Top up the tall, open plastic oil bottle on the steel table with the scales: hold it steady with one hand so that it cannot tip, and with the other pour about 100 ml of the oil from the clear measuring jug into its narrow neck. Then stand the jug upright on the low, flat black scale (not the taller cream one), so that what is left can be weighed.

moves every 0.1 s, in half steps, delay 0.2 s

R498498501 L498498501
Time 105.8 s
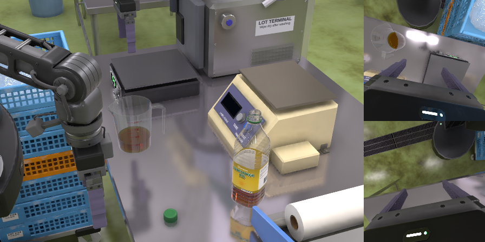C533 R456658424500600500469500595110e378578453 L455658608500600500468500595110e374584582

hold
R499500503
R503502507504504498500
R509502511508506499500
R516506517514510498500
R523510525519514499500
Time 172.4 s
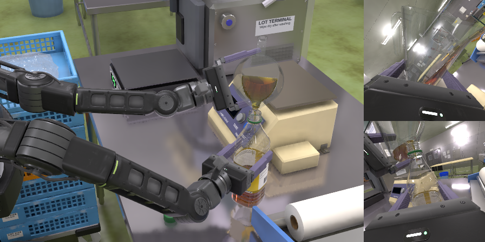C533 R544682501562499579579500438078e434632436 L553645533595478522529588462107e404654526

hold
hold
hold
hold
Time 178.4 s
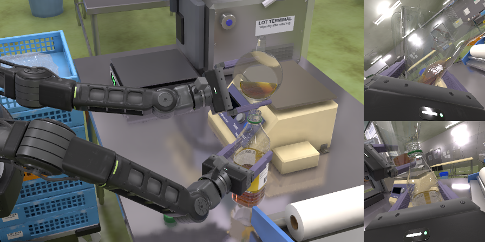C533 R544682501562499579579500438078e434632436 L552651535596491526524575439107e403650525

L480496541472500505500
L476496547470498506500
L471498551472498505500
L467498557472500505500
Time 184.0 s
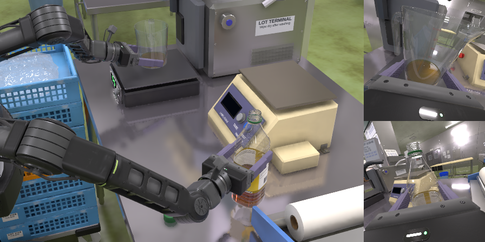C533 R544682501562500579579500438078e434632436 L475692655587530538540500408107e410622561

L498508501e490480530
L497506499e492484527
L496506500e494488522
L498504501e495490519
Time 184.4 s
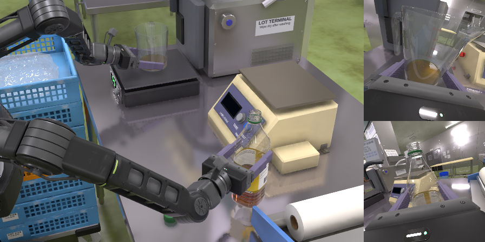C533 R544682501562500579579500438078e434632436 L475695655587530538540500408107e408617568

L498504501e494492517
L498502501e495494515
L498500501e496496512
L498500501e499498507
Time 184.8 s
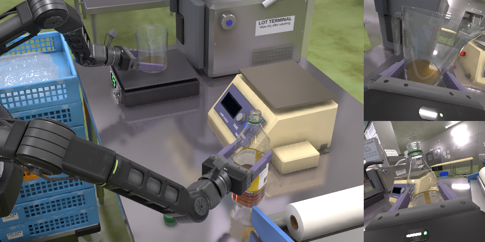C533 R544682501562500579579500438078e434632436 L475697655587531538540500408107e406614572

Le499500507
hold
L497500499
hold
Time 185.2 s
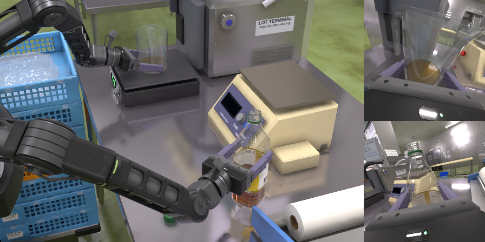C533 R544682501562500578578500438078e434632436 L475697655587531538540500408107e406613574

Le499498507
hold
hold
hold
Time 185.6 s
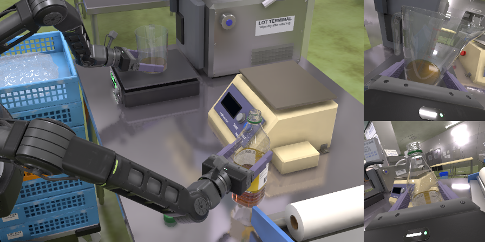C533 R544682501562500578578500438078e434632436 L475697655587531538540500408107e406613575

L498500501500500500514
hold
hold
hold
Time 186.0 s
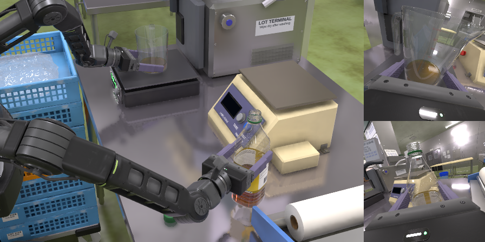C533 R544682501562500578578500438078e434632436 L475697655587531538540500408107e406613575

hold
hold
L496498502
L494498500
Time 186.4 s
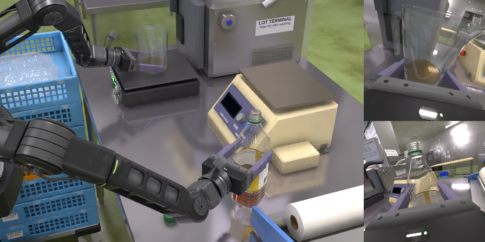C533 R544682501562500578578500438078e434632436 L475697655587531538540500408110e406613575

L491498499
L490498497
L487500494
L484500493
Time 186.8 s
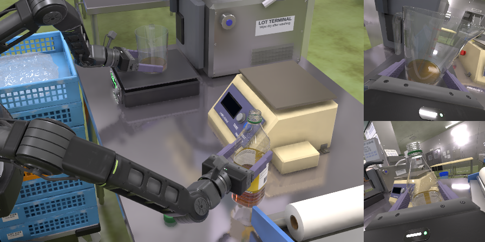C533 R544682501562500578578500438078e434632436 L474697655587531538540500408110e405612575

L480498493
L478498494
L475500491
L470500490
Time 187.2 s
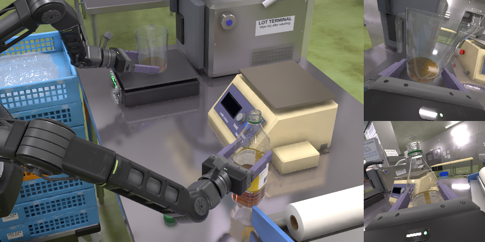C533 R544682501562499578578500438078e434632436 L470697653587531538540500408110e405611574

L469498489
L469496489
L469492489
L469490487
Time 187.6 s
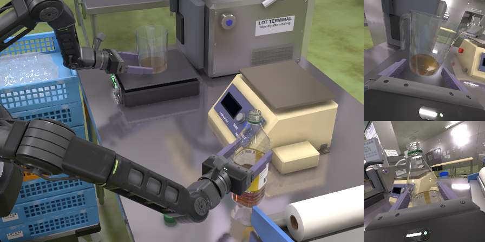C533 R544682501562499578578500438078e434632436 L464697651587531538540500408110e404609574

L469484489
L471478488
L473472487e468462506
L475464491e459454510
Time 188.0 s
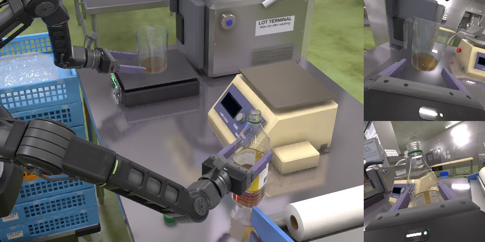C533 R544682501562499579579500438078e435632436 L458694648587531538540500408110e401606573

L477460492e459456499
L480456493e459462491
L483454494
L485452495
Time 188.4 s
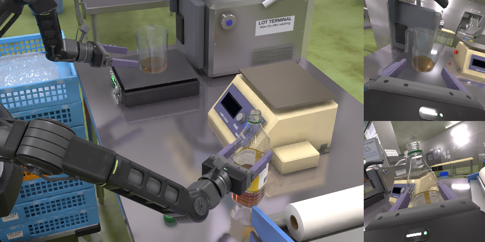C533 R544682501562499579579500438078e435633436 L453686646587531538540500408110e393596573

L488454496
L490458497
L491462499
L494466500e474484485
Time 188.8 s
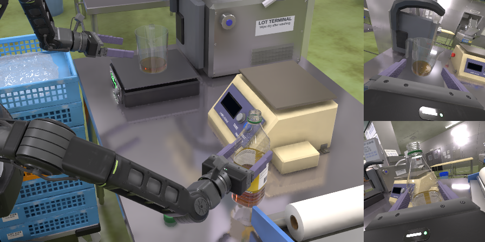C533 R544682501562499579579500438078e435633436 L450676644587531538540500408110e382588570

L496472500
L498480501
L498486501
hold
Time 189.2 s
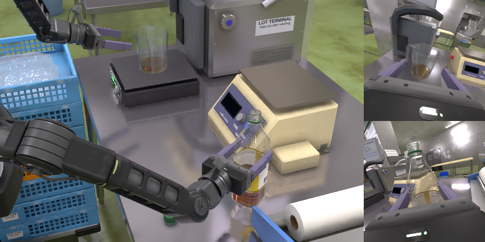C533 R544682501562499579579500438078e435633436 L449670644587531538540500408110e376584567

hold
hold
R496496502500500500531
hold
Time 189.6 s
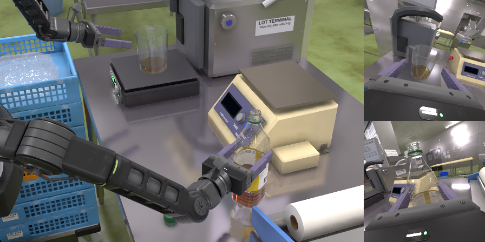C533 R544682501562500578579500438078e435632436 L449669644587531538540500408110e374583566

hold
hold
hold
hold
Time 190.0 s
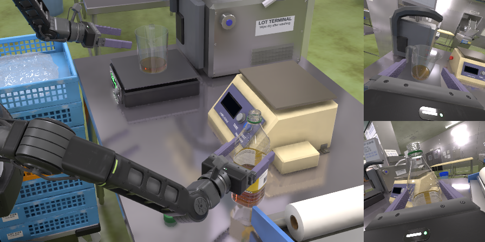C533 R544682501562500579579500438097e434632436 L449669644587531538540500408110e374583566

hold
hold
hold
hold
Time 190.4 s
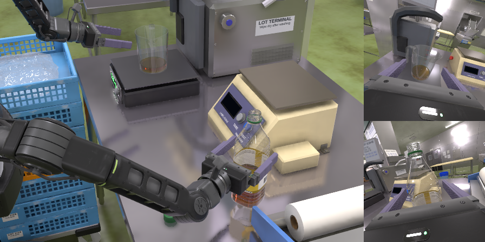C533 R544682501562500579579500438109e434632436 L449669644587531538540500408110e374583566

hold
hold
R497498499
hold
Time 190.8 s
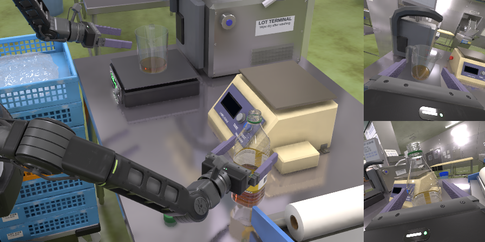C533 R544682501562500578579500438109e434632436 L449669644587531538540500408110e374583566

R493498494
R487496488
R482492482
R476490473
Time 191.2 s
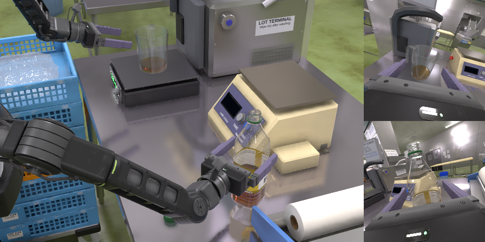C533 R543682500562500578578500438109e434632436 L449669644587531538540500408110e374583566

R470490464
R466488460
R464488459
R463488457
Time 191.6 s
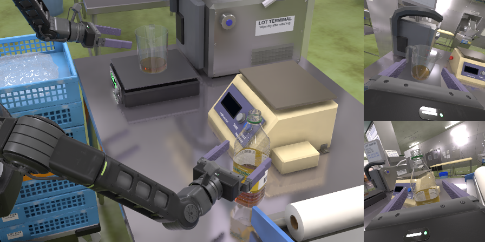C533 R538681493562500578578500438109e431628432 L449669644587531538540500408110e374583566

R464488459
R464488459
R465488462
R469490465
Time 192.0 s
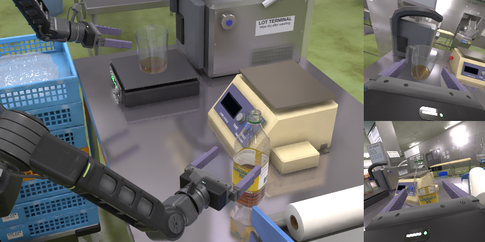C533 R530678483562500578578500438109e425623428 L449669644587531538540500408110e374583566

R475492471
R481492480
R486494486
R493494492
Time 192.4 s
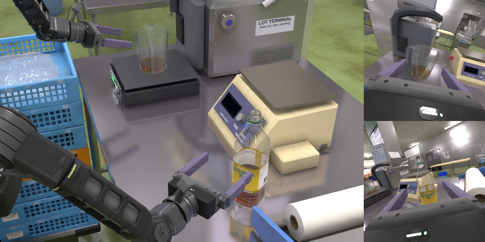C533 R524677476562500578578500438109e420619426 L449669644587531538540500408110e374583566

hold
hold
hold
R496498502
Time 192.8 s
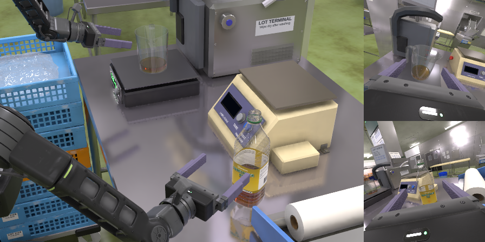C533 R523676474562500578578500438109e419619425 L449669644587531538540500408110e374583566

hold
hold
hold
hold
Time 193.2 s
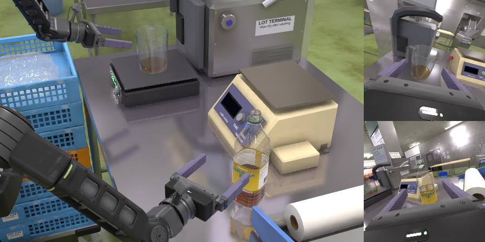C533 R523676474562500578578500438109e419619425 L449669644587531538540500408110e374583566

hold
hold
hold
hold
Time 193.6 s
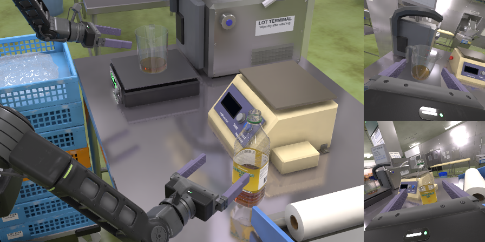C533 R523676474562500578578500438109e419619425 L449669644587531538540500408110e374583566

hold
hold
hold
hold
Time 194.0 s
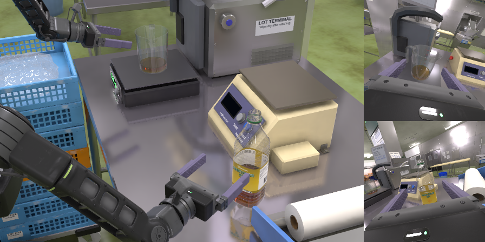C533 R523676474562500579579500438109e419619425 L449669644587531538540500408110e374583566

done
